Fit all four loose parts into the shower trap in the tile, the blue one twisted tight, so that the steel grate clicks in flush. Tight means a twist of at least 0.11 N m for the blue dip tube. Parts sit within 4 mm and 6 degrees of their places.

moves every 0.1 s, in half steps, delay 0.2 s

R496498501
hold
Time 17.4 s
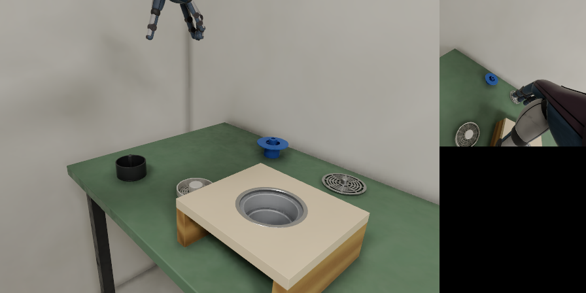C523 R475513425500600500587500548081t513490603i518589604m503589605r489590602l476588586e458475346

Ri501500500r500491501l500498501
R498500500m501500500r500464495l502480506
Ri502500500m502500500r502446473l505455497
Rr502455456l506448474
Rl504465460
hold
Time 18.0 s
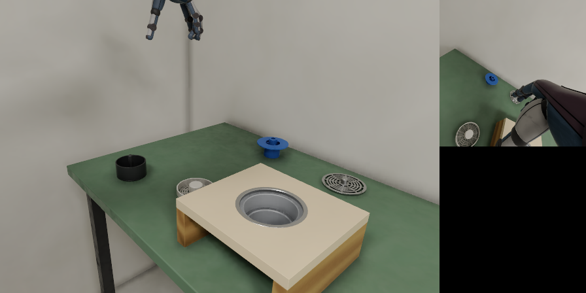C523 R475513425500600500587500548081t513490603i519589604m504589605r489555597l478568591e458475346

Rl500499486
Rt500501500i500499500m500499500r500500495l500501495
R487516508500496500500t500512501i500485501m500488500e500498502
R469544516500490500500e497492506
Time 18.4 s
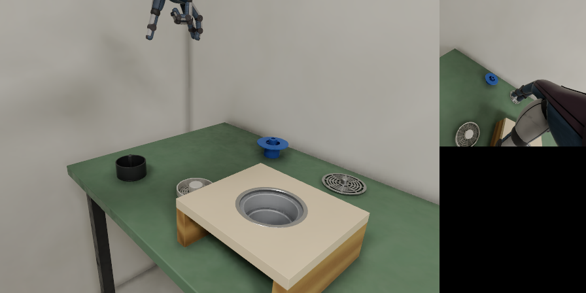C523 R475513425500600500587500548081t513489603i520589604m505589605r491533559l482532552e458475346

R454570526500482500500t500515501i500487500m500488500e494488513
R449584533500474500500t500512500i500489500m500488500e497500522
R446588537500470500500t500513500i500488500m500488500e506522527
R447590535500468500500t500513500i500488500m500488500e512540528
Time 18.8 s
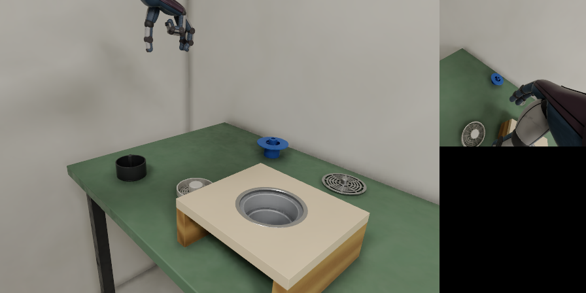C523 R471521428500600500584500554062t513501604i520574605m505578605r491533555l482533550e457474347

R447590535500464500500t500510500i500495500m500489500
R444588536500464500500t500503500i500496500m500495500
R442592538500462500500t500503500m500496500
R444596536502464500500t500505499i500496499m500497499
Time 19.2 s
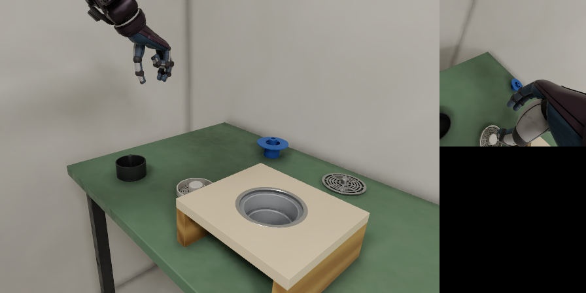C523 R460539435500600500570500572034t513516605i520562605m505564605r491533555l482533550e459480353

R448596535502466500500t501519495i499489498m500490497r500501498l501500498
R449598533502466500500t500507499i500496500m500496499r500501500l501500500
R456592528500470500500t500496501i500502501m500502501
R463586521500474500500i501506501r500500501
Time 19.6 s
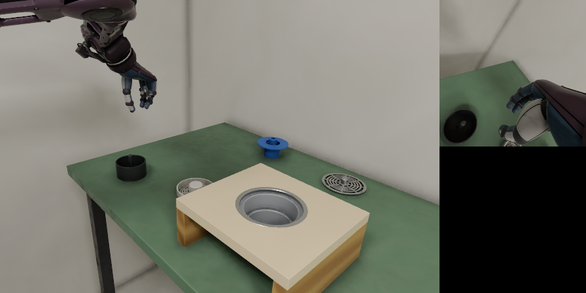C523 R450559442500600500549500587022t513523604i520557605m505558604r491533555l482533550e460493361

R476572515500480500500
R485558508502486500500
R493538505502492500500
R496518501
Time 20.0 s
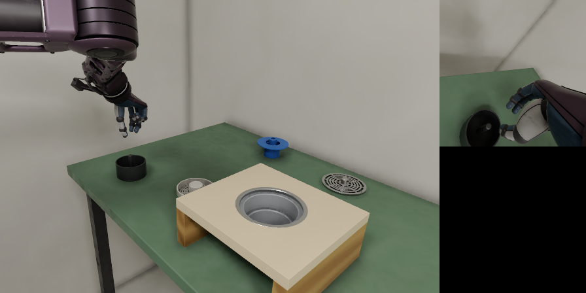C523 R442576447500600500532500595026t513520604i520559605m505559605r492534555l482533550e459505367

hold
hold
hold
hold
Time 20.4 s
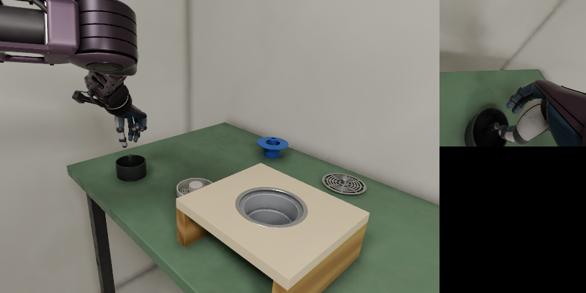C523 R442581447500600501528499596028t513519605i520559605m505560605r492534555l482533550e458509368

hold
R498496502
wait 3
R496520497
R497538493e498522502
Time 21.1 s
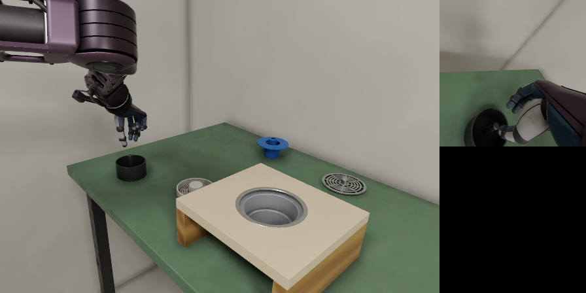C523 R442581447500600501529499596028t513519605i520559605m505560605r492534555l482533550e458509368

R497548493
R497542495
R496536497
R498526500
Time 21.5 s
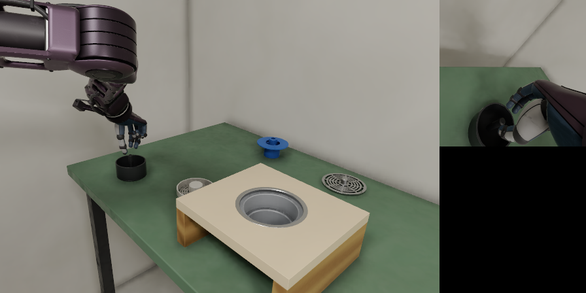C523 R442587447500600501529500596028t513519605i520559605m505560605r492534555l482533550e458513368

R498514502
hold
hold
R498498500
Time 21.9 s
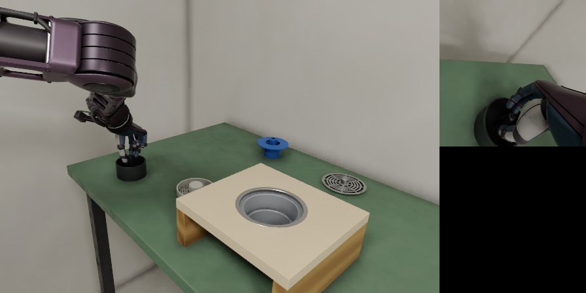C523 R441593446500600501529500596028t513519605i520559605m505560605r492534555l482533550e457517368

hold
Rt500506500i500495500m500495500
hold
Rt500506500i500495500m500495500
Rt500505500i500495500m500495500
Rt500505500i500495500m500495500
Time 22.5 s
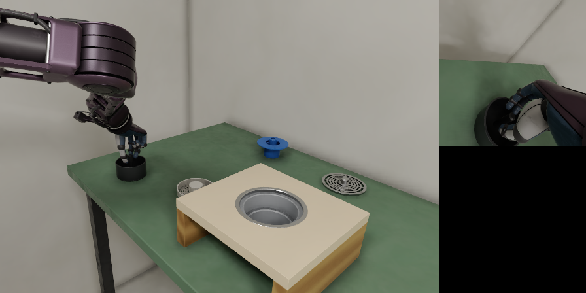C523 R441593446500600501529499596021t513523605i520556605m505556605r492534555l482533550e457517368

Rt500505500i500495500m500495500
Rt500505500i500495500m500494500
Rt500505500i500495500m500494500
Rt500500499i500495500m500499500
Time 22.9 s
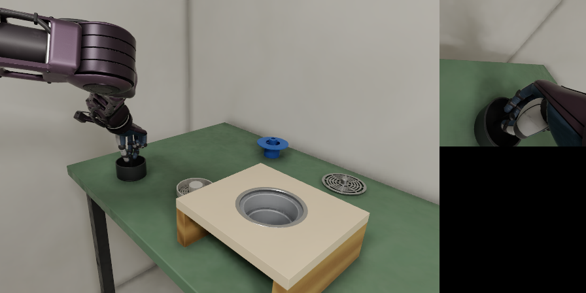C523 R441593446500600501529499596010t513528605i520550605m505551606r492534555l482533550e457517368

Rt500500499i500494500m500500499
Rt500506498i499498499m500496498
R498498500t500511497i499498498m500493497r500500498l500500499
R498482500l500500498
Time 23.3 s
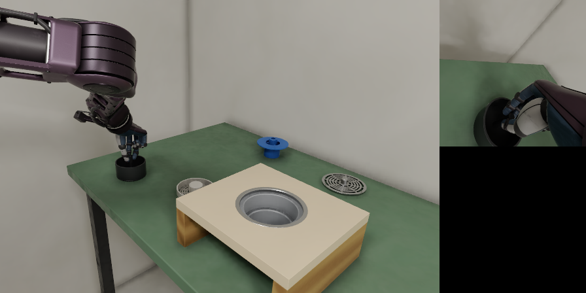C523 R441593446500600501529499596006t513528605i521545606m505549606r492534555l482533550e457517368

R500460500500504498500r500500497
R507436495500510498500l500500498
R518416484500518500500r500500498l500500498
R535410467500522500500r500500498
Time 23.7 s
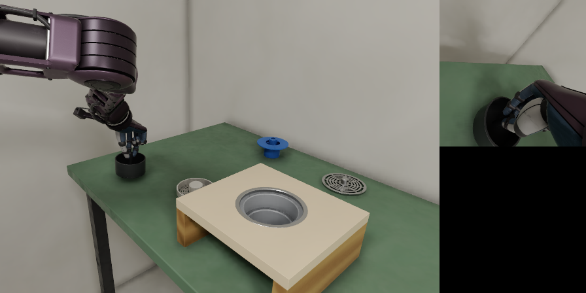C523 R442589446500600501529499596004t513531604i520545605m506549606r492534554l482533548e458515368

R556418449498528500500t500510497i499497499m499493497r500500498l501501498
R570432437498530500500t500511497m499492497r500500498
R576448432500532500500t501512497i499496499r500500498l500501498
R578462432500534500500r500500498
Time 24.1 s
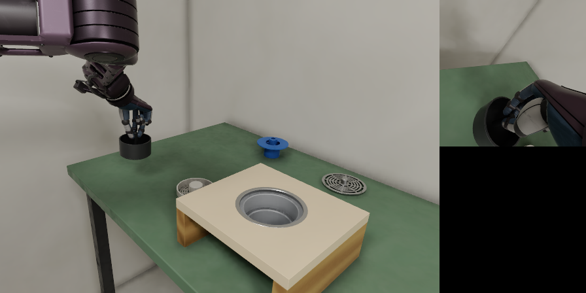C523 R449573440501600501543499590004t513531604i520545605m506549606r492534551l482533546e461503360

R584470435498536500500t500509497i499497499r500501498l500500498e503474438
R588476436498538500500t499507497i499498499l500501499e500478441
R587480432500538500500e498486441
R587484426500538500500m500493496r500501500
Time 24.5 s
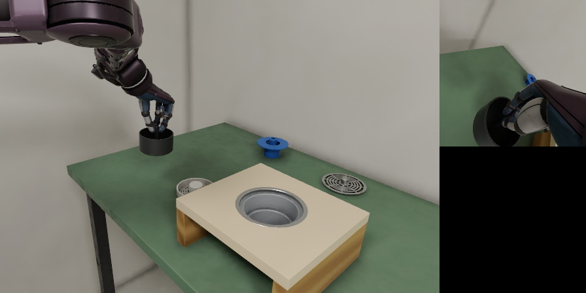C523 R466564426500600501564499577003t514532605i520545605m505549606r492534549l482534544e463497345

R585488427500538500500m500494497
R583494427498540500500
R581498427498538500500
R584500425498536498500
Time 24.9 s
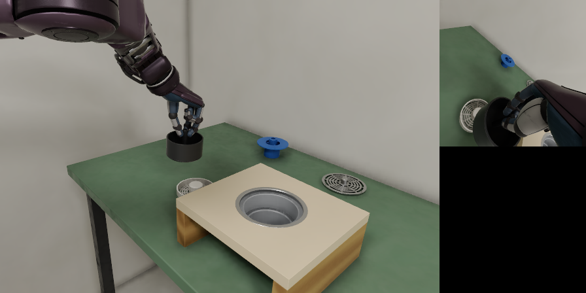C523 R484561411500600501582499557004t513530605i520545605m505549606r492535548l482535544e462495333

R588500422500536498500
R588500422500534498500e494500473
R584498423500532500500t499510497m500492497r500501499
R579498429498528500500t499511496
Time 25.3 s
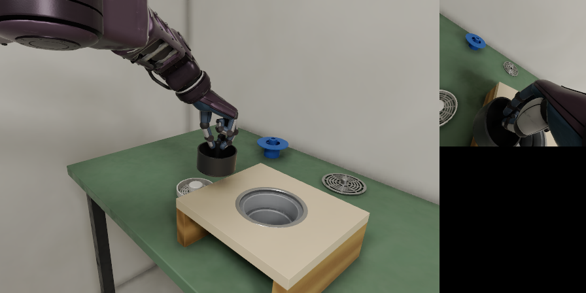C523 R502561396500600500594500534004t513531604i520545605m505549606r492535548l482535544e461496325

R572502436498524500500t500512496i499497499m499492496l500500499
R560510450498520498500
R545520466500514498500
R527520482500508498500t500511497m500491496
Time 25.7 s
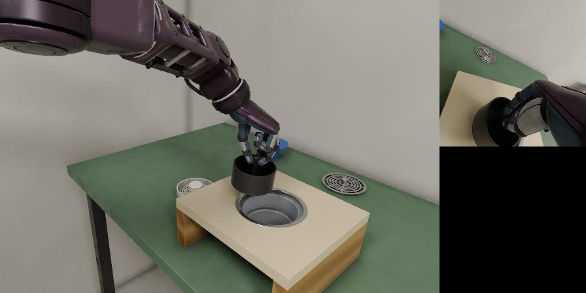C523 R518561381499600500599500514003t513531604i520545605m506549606r492536548l482535543e460497322

R509510493
Rt499507498i500499500m500493497
Rm500493497
Rl501500501
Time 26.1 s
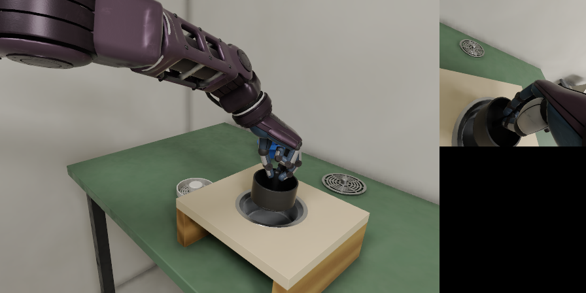C523 R525565376500600500600500507003t513531605i519545605m505549606r492536547l482535543e461500324

R498500502i500498499
R496514501
R492528501
R492538499
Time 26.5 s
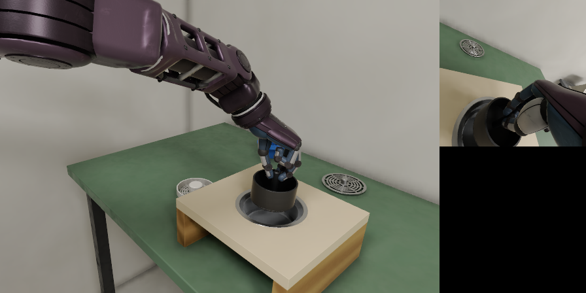C523 R525565376500600500600500507003t513531605i520545605m505549606r492536547l482535543e461500324

R494542499
R496538497
R498532498
R501530494
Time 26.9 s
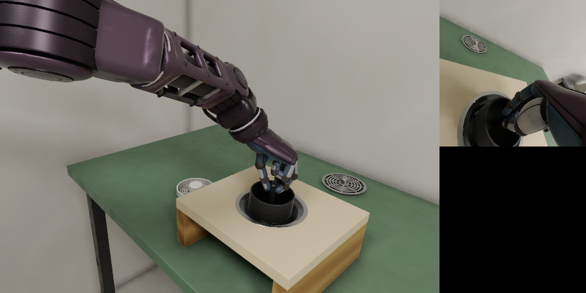C523 R524572376500600500600500507003t513531605i520545605m505549606r492536548l482535544e461503324

R501530492
R501520494
hold
hold
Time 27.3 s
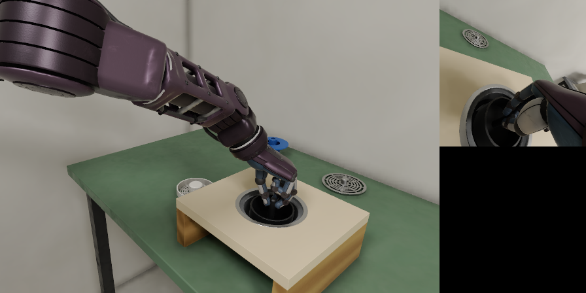C523 R525579375500600500600500507003t513531605i520545605m505549606r492536548l482535544e461507325

hold
hold
R496512501i499500500m500492496r500500501l500499500
R495528505
R495540507
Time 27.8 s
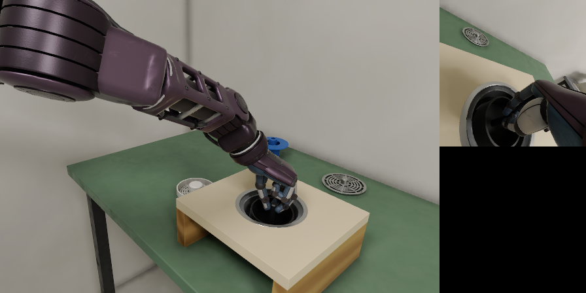C523 R525580374500600500600500507003t513531605i520545605m505549606r492536548l482535544e461507325

R495540507
R495530505
R497520504
hold
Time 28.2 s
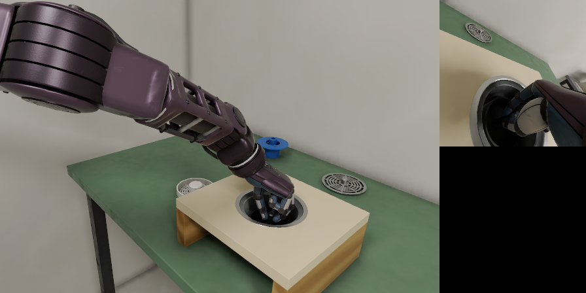C523 R525587375500600500600500507004t513531605i519545605m505549606r492536548l482534544e461512328

hold
Rt499510497i500498500
Rr499500499
hold
Rt499505498i500499499m500496498
Rt500499500i500501500m500499500r501500501
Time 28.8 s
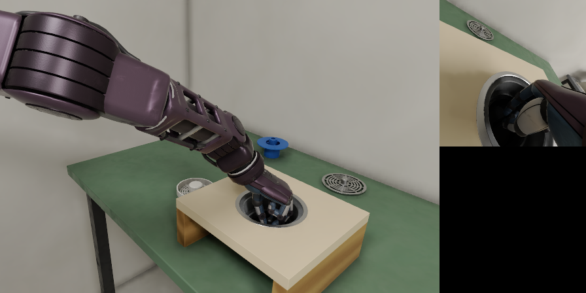C523 R525590376501600500600499507004t513530605i520545605m505548606r492536548l482534544e461513329

R498498500t500498500i500503500m500502500r501500501
R498496500t500496500i500505500m500504500
R498484502t500490500i500511500m500511500r500500501l500500501
R500462502t500483499i500519500m500518499r499500503l500500503
R500438502t500487499i500515500m500513499r500498505l500499503
R496424501l501498503e500452484
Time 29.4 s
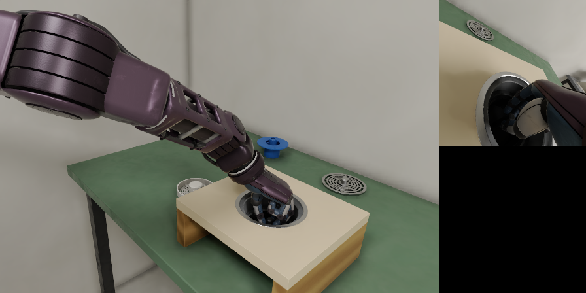C523 R525589376500600500600500507013t513526605i520550605m505553606r492536549l482534544e461513329

R496422501t500498500m500501500r500500502l501498503e500452484
R496428499r500500502
R498450498
R498472500l500500501
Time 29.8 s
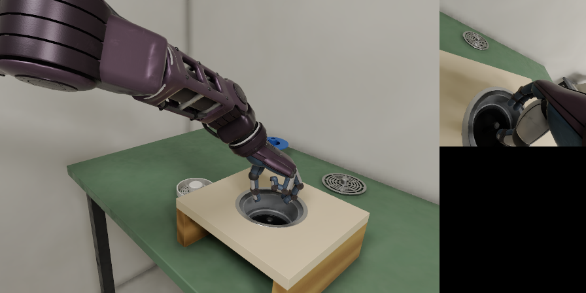C523 R525575376501600501600499507039t513513604i520565605m505566605r492534553l482532548e461504326

hold
hold
Rl500501501
hold
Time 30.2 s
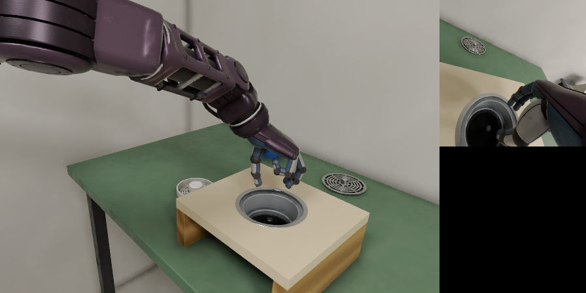C523 R525569376501600500600499507040t513513604i520565605m505566605r492534555l482532549e461501324

B502498506
B505495516
B508491528
B512488539
B516484550
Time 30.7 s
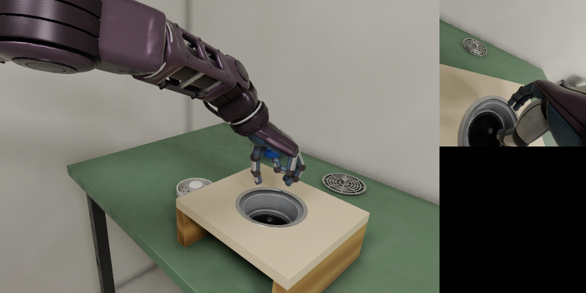C523 R525568379501600500600499509040t513513604i520565605m505566605r492534555l482533550e463501326

B519481559
B521480566
B524478574
B525476579
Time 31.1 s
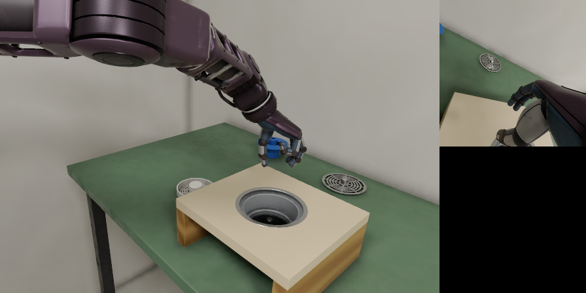C523 R531569400500600500597499523040t513513604i520565605m505566605r492534555l482533550e476501339

B526475582
B526475582
B526476581
B525476579
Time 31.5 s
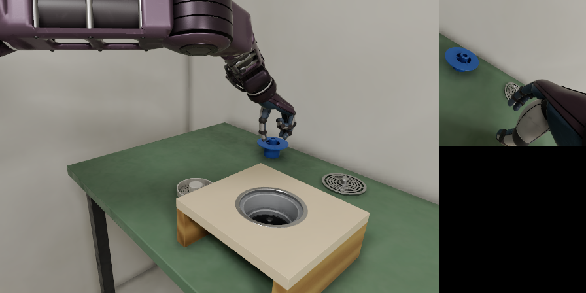C523 R533569436500600500590500544039t513513604i520565605m505566605r492534555l482533550e493501365

B525477576
B523479570
B520481563
B517483555
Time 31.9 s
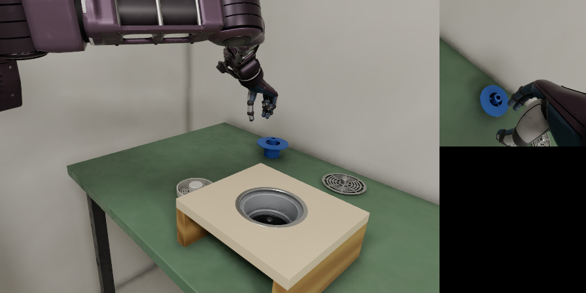C523 R527569473500600500578500563039t513513604i520565605m505566605r492534555l482533550e505501394

B514486545
B510489534
B506493522
B503497511
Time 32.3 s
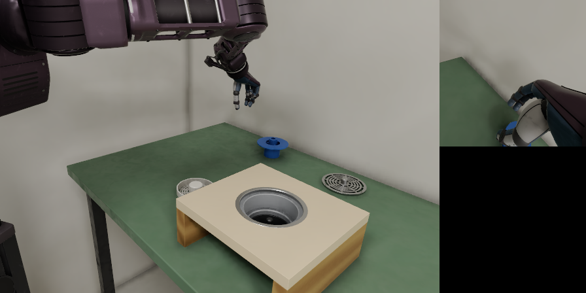C523 R518569498500600500566500575039t513513604i520565605m505566605r492534555l482533550e508501417

hold
hold
hold
hold
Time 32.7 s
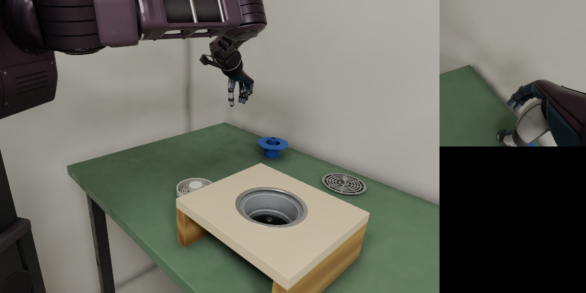C523 R515569504500600500563500578039t513513604i520565605m505566605r492534555l482533550e509501422

hold
hold
hold
R521502483500502500500
